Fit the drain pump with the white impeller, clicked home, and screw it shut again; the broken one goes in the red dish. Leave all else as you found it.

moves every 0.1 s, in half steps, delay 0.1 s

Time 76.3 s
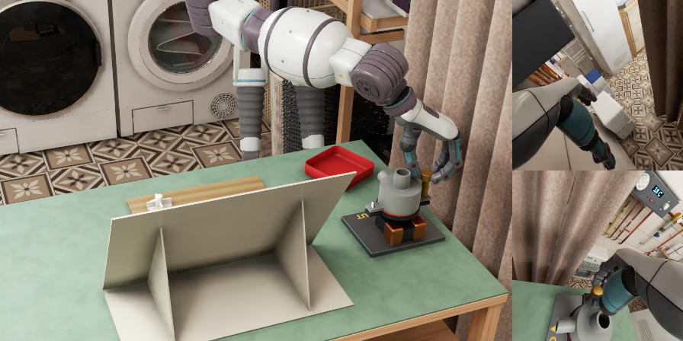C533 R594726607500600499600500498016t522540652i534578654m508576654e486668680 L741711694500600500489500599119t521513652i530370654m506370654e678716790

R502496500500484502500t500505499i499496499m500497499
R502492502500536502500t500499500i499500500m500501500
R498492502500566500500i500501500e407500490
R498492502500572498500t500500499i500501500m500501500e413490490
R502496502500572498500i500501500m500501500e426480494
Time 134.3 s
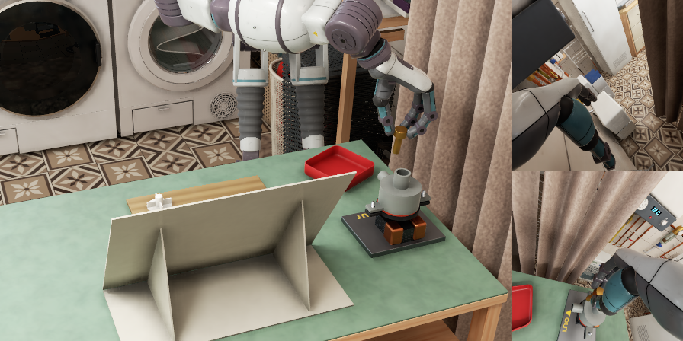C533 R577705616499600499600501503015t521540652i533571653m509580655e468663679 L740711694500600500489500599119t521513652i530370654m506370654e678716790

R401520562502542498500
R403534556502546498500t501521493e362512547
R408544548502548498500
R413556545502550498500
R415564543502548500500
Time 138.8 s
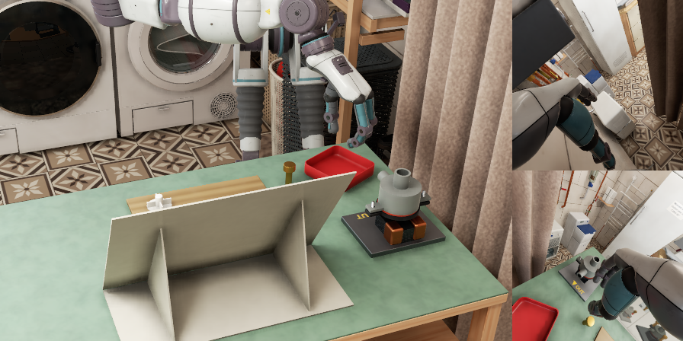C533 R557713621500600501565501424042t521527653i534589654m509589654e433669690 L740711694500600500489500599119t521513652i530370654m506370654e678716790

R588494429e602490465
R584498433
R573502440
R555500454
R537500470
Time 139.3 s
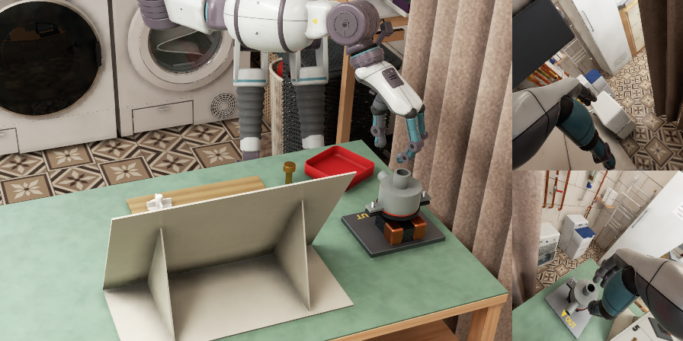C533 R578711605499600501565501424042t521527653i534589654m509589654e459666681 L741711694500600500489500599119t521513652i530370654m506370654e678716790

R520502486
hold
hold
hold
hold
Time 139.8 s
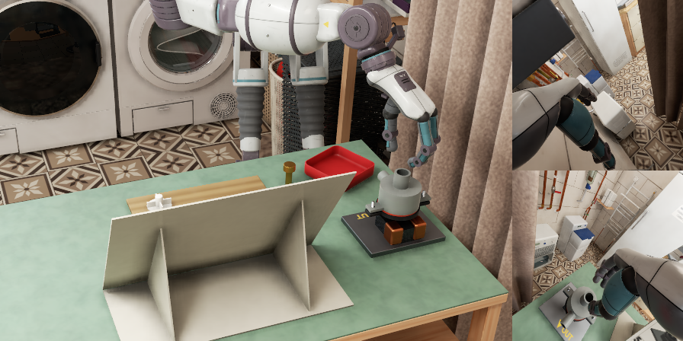C533 R581711602500600500565500424042t521527653i534589654m509589654e466666680 L741711694500600500489500599119t521513652i530370654m506370654e678716790

hold
hold
R500502500
hold
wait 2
R500516500
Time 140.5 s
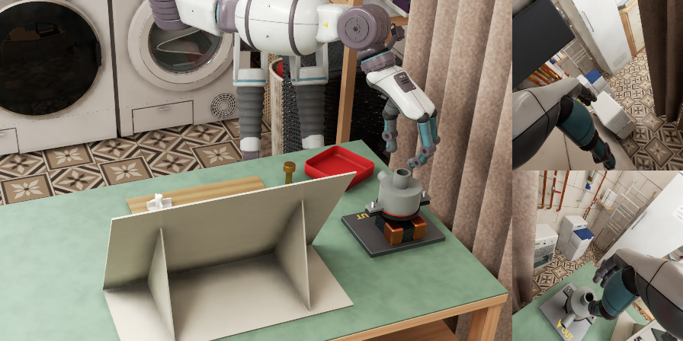C533 R581712602500600500565500424042t521527653i534589654m509589654e466666680 L741711694500600500489500599119t521513652i530370654m506370654e678716790

R498534500t500503500i500499500m500499500
R498548500i500501500m501500500
R498546500t501508499i500498500m500497500e497518506
R500542500t500501500i500499500m500499500e498514504
R500534500t500501500i500500501e500514504
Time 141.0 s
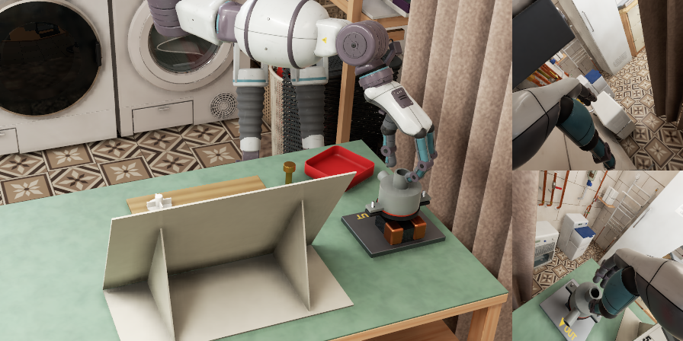C533 R581720602500600500565500424038t521530653i534589654m509588654e466670681 L741711694500600500489500599119t521513652i530370654m506370654e678716790

R500520500t500497500i500498500m500499500
R500506500m500499500
hold
Rt500501500i500498500m500499500
Rt500505500i500495500m500495500
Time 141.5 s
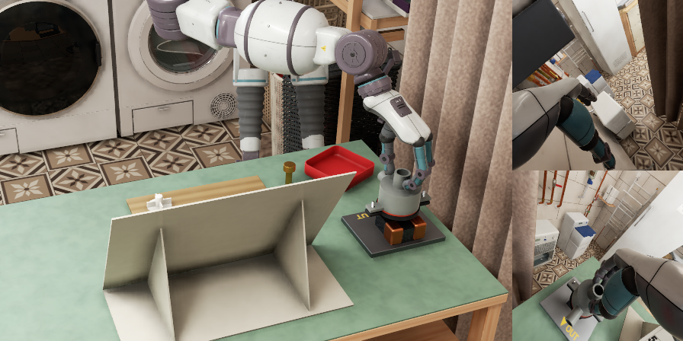C533 R581724602500600500565500424036t522530653i533586654m509586654e466672681 L741711694500600500489500599119t521513652i530370654m506370654e678716790

Rt500509500i500492500m500492500
Rt500511500i500490500m500490500
Rt500500499i500500499m500500499
Rt501507497i499498498m500499498
Rt502516495i499494498m500495497
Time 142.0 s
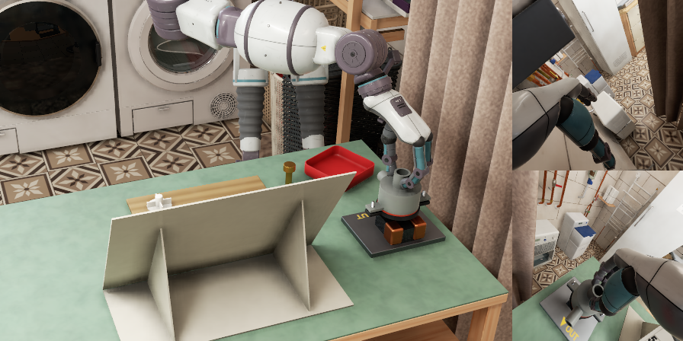C533 R581724602500600500565500424026t521535653i534581654m509580654e466672681 L741711694500600500489500599119t521513652i530370654m506370654e678716790

Rt502520494i499490498m500492497
Rm499492497
Rt502520494i498488496m499490496
Ri498488496m499489496
Rt502520494
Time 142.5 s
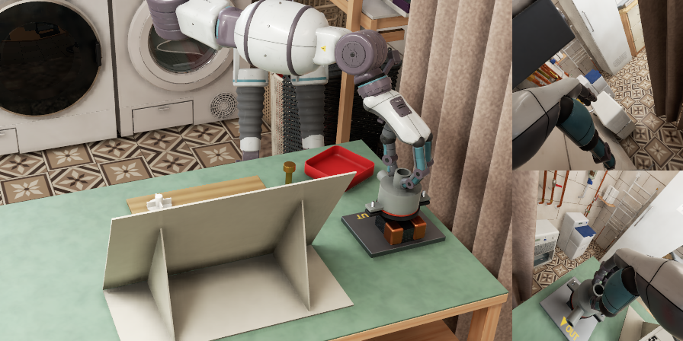C533 R581724602500600500565500424022t522538652i534580654m508579653e466672681 L741711694500600500489500599119t521513652i530370654m506370654e678716790

Rt502522494i498488497
Rt502522493
hold
R500498500
hold
hold
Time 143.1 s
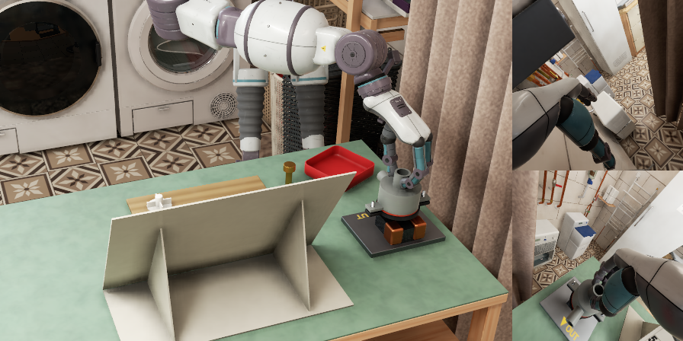C533 R581724602500600500565500424022t522538652i534580654m508579653e466672681 L741711694500600500489500599119t521513652i530370654m506370654e678716790

R500486500
R500474500
R500462500
R498458500
R490442499
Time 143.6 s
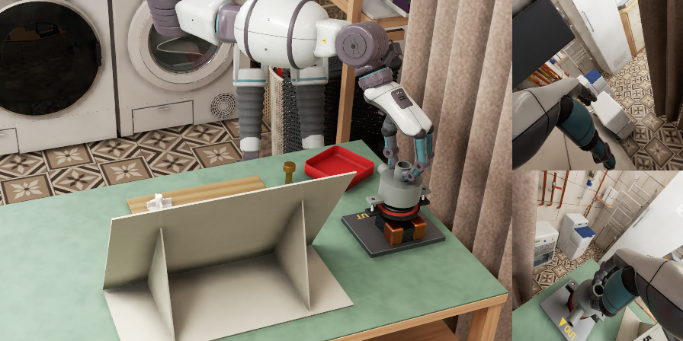C533 R581720602500600500565500424022t522538652i534580654m508579653e466670681 L741711694500600500489500599119t521513652i530370654m506370654e678716790

R474434501e472466497
R441454510e439476505
R408482516e410492516
R389502520e397506525
R387504518e398506529
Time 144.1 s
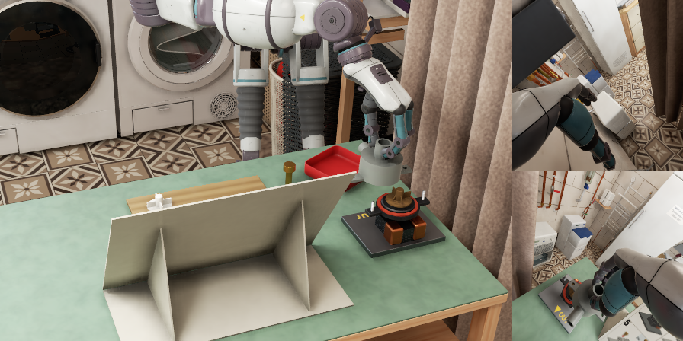C533 R570709604500600499565500424022t522538652i534580654m508579653e455665682 L741711694500600500489500599119t521513652i530370654m506370654e678716790

R391508518e402506534
R393512519e405506538
R393516519e409508542
R392522516e413508545
R393534518e416510549
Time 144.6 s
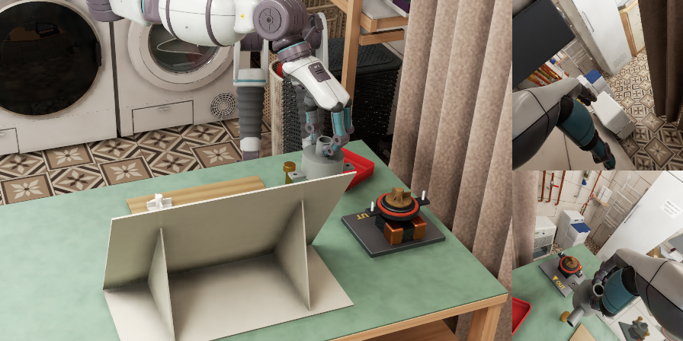C533 R540711609500600499565499424022t522538652i534580654m508579653e430667691 L741711694500600500489500599119t521513652i530370654m506370654e678716790

R395542519e420512552
R399544521e424512554
R399544519e428510554
R401548519e432508555
R408556516e440510552
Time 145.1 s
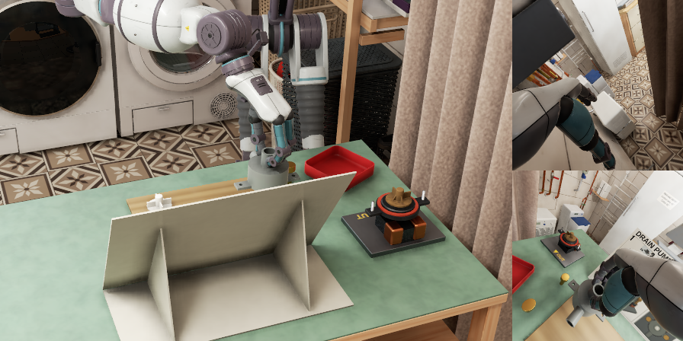C533 R513722614500600499565500424022t522538652i534580654m508579653e409669704 L741711694500600500489500599119t521513652i530370654m506370654e678716790

R434568511e462518538
R465570504e485522523
R488558501i498487496m500491497e499520510
R498540500e502514504
R500526500e502510502
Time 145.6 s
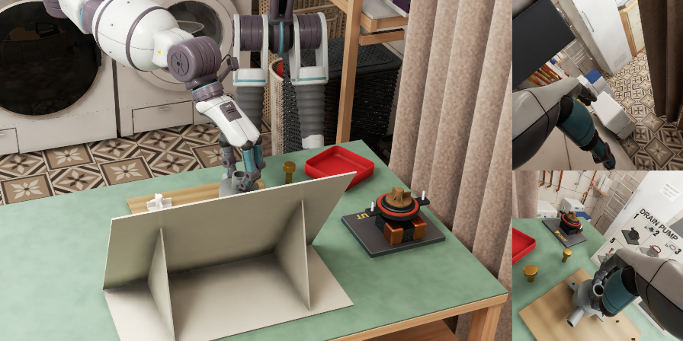C533 R501737616500600500565500424022t521538652i534580654m508579654e401674713 L741711694500600500489500599119t521513652i530370654m506370654e678716790

R500518502t501516495i499490497m500493497e502506502
R498510502t500505499i500497499m500497499
Rt500499500i500501500m499500500
Rm500501500
Ri499501500m500501500
Rt501500500i500501500m500501500
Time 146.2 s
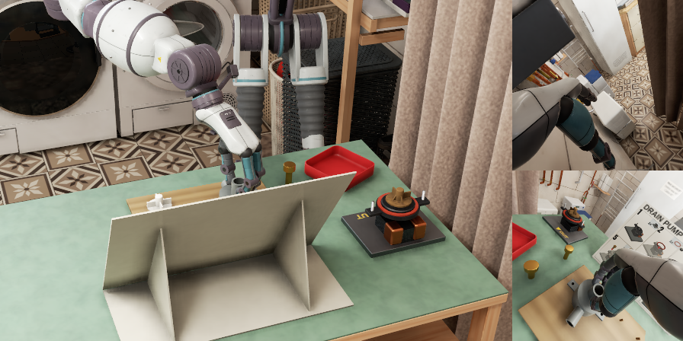C533 R501741616500600500565500424025t521536653i534582654m508580654e401675713 L741711694500600500489500599119t521513652i530370654m506370654e678716790

Rt500498500i500503500m500503500
Rt500494500i500506500m500506500
Rt500492500m501506500
Rt500495500i500502500
hold
hold
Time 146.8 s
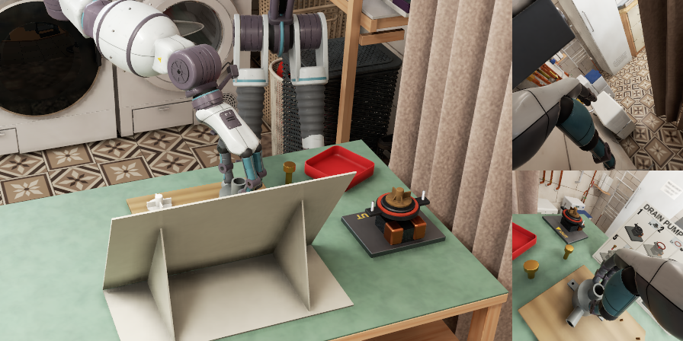C533 R501741616500600500565500424039t521529653i534587655m509587654e401675713 L741711694500600500489500599119t521513652i530370654m506370654e678716790

R500484500
R500468500
R498448500
R498444502
R498446502
R500460502
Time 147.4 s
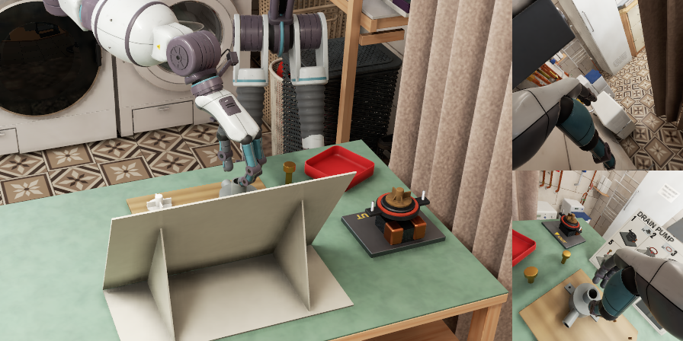C533 R501733616500600500565500424039t521528653i534587654m509588654e400672713 L741711694500600500489500599119t521513652i530370654m506370654e678716790

R500478500
hold
hold
hold
R500498500
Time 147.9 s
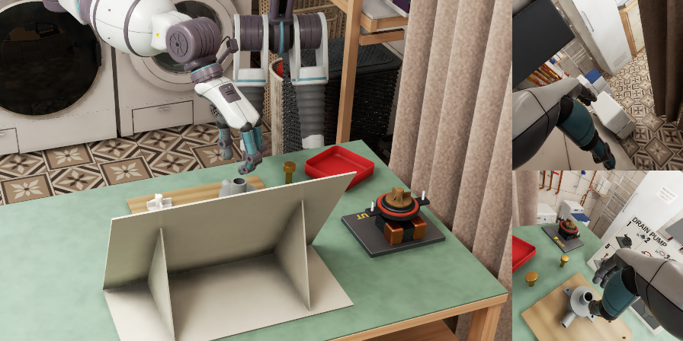C533 R501726616500600500565500424039t521528653i534587654m509588654e399670713 L741711694500600500489500599119t521513652i530370654m506370654e678716790

Rt500496502i499507502m499495498
Rt500483503i496520503m498480484
Rt500469501i493531501m498469463
Rt501466498i490533497m500473452
Rt501474496i493523495m501488462
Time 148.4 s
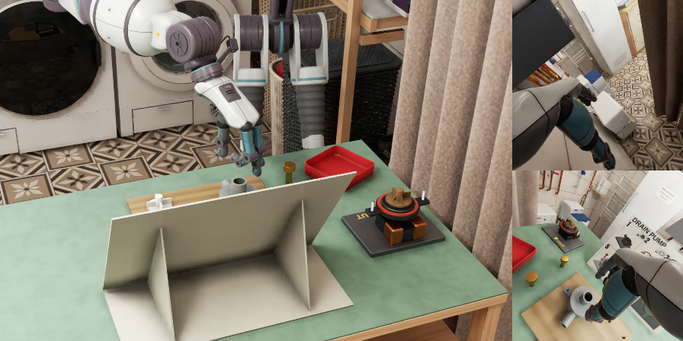C533 R501726616500600500565500424060t521506655i529613657m507561627e400670713 L741711694500600500489500599119t521513652i530370654m506370654e678716790

Ri495511496m501498476
Ri498504499m501500489
hold
Rm500500498
hold
hold
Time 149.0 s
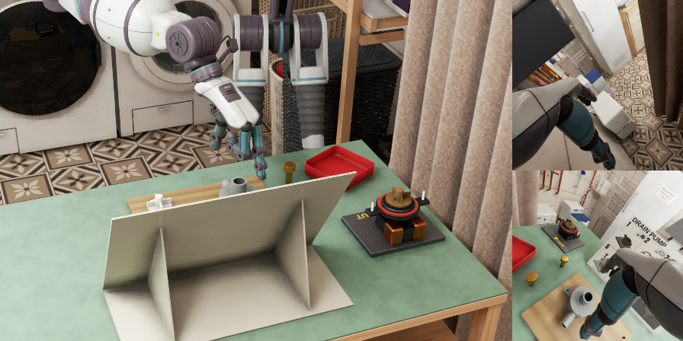C533 R501726616500600500565500424085t522487652i522630653m508554593e400670713 L741711694500600500489500599119t521513652i530370654m506370654e678716790

R502500498t500502501i500496501
R517500496500498500500t499510502i499490502
R537498492500494500500t499513502i499487502e522498478
R564494487500490500500t500514501i500487501e540500462
R584490483500486500500t500511500i500489500e555504454
R598492483500484500500t500509500i500490500e568508449
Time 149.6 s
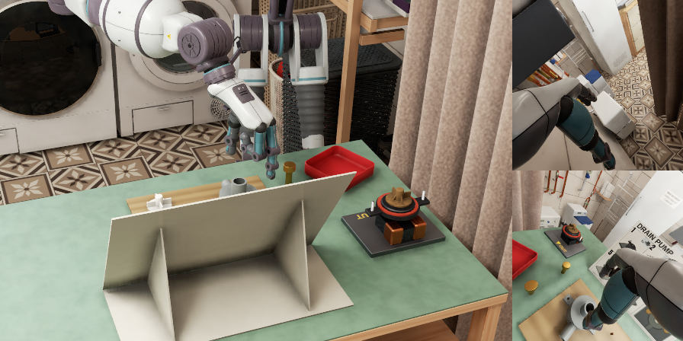C533 R510725614500600500569500427063t521501654i522614655m508554593e404670709 L740711694500600500489500599119t521513652i530370654m506370654e678716790

R602490483500484500500t500509500i500490500e574504448
R605492481500484500500t500510500i500489500e580504448
R607492480500484500500t500509500i500489500e584504451
R607492480498484500500t500509500i500489500e588502453
R607492481498484500500t500509500i501489500e587500457
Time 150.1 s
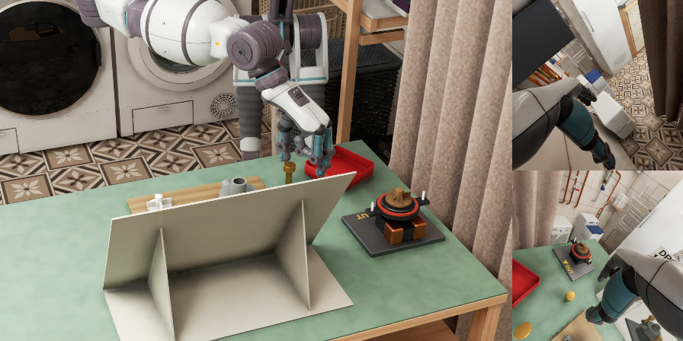C533 R536723609500600501579501438041t521515654i521597655m508554593e424672695 L741711694500600500489500599119t521513652i530370654m506370654e678716790

R607492481498482500500t500509500i501489500e591500460
R605492481498482500500t500509500i500494500e594500464
R603488481498484500500t500510500i500494500e594496468
R600488483498484500500t500502499i500495499e596492472
R594494484500486500500t501509498i502486497m500500497e593496478
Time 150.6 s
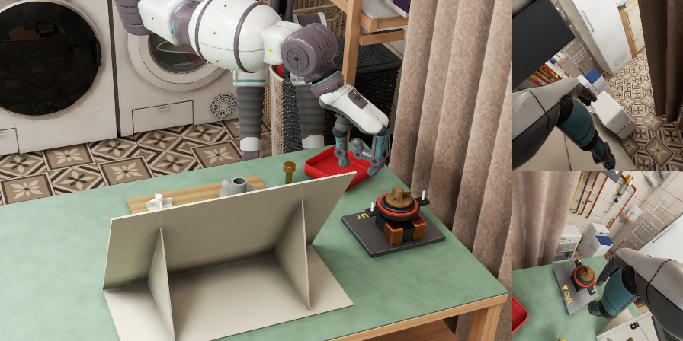C533 R563721604499600500587500451021t521529654i522585655m508554593e448671685 L741711694500600500489500599119t521513652i530370654m506370654e678716790

R586496485500486498500t500502500i500499500m501500500e589496482
R568496487498490498500t500502500i500499500m500500501
R547496491498494500500t501510498i501493498m500500499
R523496496t500501500i500503500m500500501
Ri499505501
